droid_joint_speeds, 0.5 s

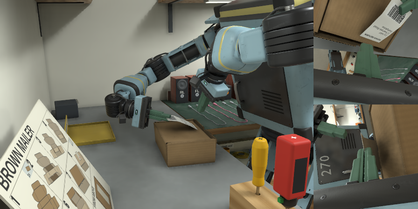R joints 76 33 -83 72 -31 94 -23, 378 -104 942, -73 67 -15, 17 -3 -98, 0. L joints 107 30 -101 136 69 -55 117, 293 -11 988, 5 -50 -87, 9 -86 50, 0. Torso joints 478. Base. Camera 753 798 1230, -34 -91 -24, -93 36 -3

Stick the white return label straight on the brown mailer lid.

[0.00, -0.03, -0.01, -0.08, -0.09, -0.01, -0.09, 1.00, 0.00, 0.00, 0.00, 0.00, 0.00, 0.00, 0.00, 1.00, 0.000, 0.000, 0.000, 0.000]
